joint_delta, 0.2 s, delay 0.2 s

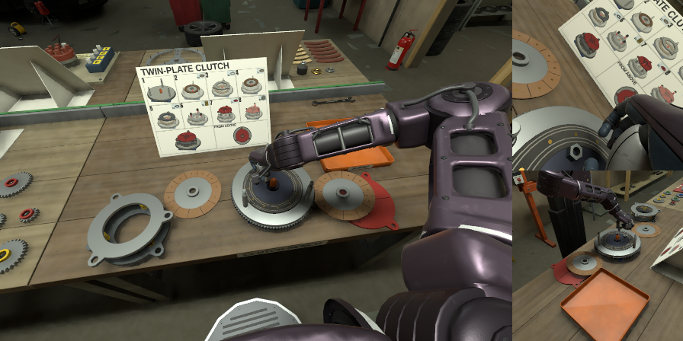R joints 96 47 -120 121 40 -52 79, 476 -109 947, 0 1 -100, 95 30 0, 16, tips 14 19 90, 14 59 91, 5 37 62, -9 34 55, -18 33 50. Torso joints 715. Base. Head -13 52. Camera 124 -20 1430, 60 -14 -79, -23 -97 0

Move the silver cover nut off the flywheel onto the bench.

R464495501483464507512501t500500500i500501501m499500501l500500501 B500500500
